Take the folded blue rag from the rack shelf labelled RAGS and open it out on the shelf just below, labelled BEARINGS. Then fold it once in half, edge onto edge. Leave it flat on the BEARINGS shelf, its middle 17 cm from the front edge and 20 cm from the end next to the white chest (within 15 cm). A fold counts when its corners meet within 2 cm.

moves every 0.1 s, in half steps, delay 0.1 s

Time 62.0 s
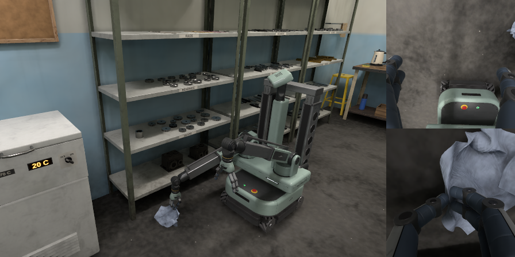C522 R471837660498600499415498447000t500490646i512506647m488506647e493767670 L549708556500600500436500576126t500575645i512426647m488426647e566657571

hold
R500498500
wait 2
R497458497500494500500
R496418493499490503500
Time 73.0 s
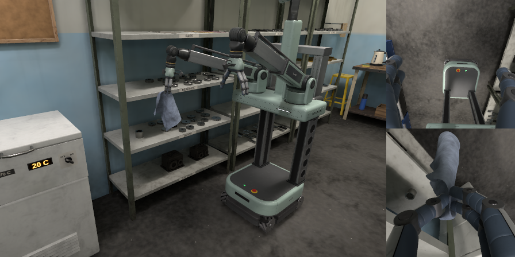C522 R461600650488599494508495400000t500490646i512506647m488506647e490547664 L549571556500600500436500577126t500575645i512426647m488426647e566521571

R500478500 L500478500
hold
hold
hold
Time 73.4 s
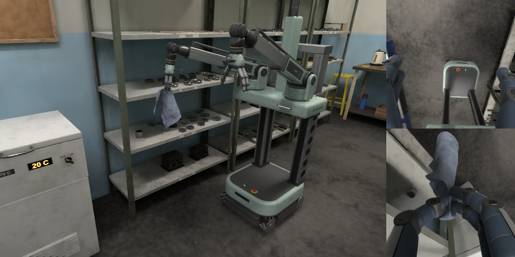C522 R461596650488599494508495400000t500490646i512506647m488506647e490542664 L549568556500600500436500576126t500575645i512426647m488426647e566517571

hold
hold
hold
hold
hold
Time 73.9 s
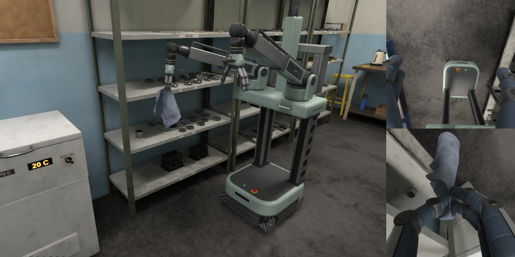C522 R461596650488599494508495400000t500490646i512506647m488506647e490542664 L549568556500600500436500577126t500575645i512426647m488426647e566517571

hold
hold
R498498501501498502500
R479500499501486510500
R454502496502474520500
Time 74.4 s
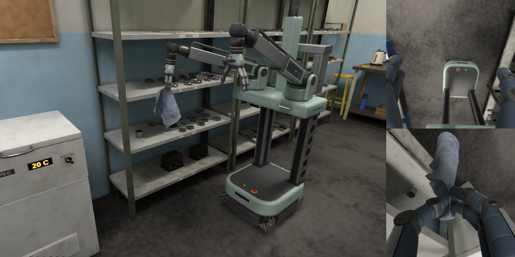C522 R461596650487599494508495400000t500490646i512506647m488506647e490542664 L549568556500600500436500576126t500575645i512426647m488426647e566517571

R437506495502466527500
R433506494500464527500
R433506494500464527500
R433506494501462529500
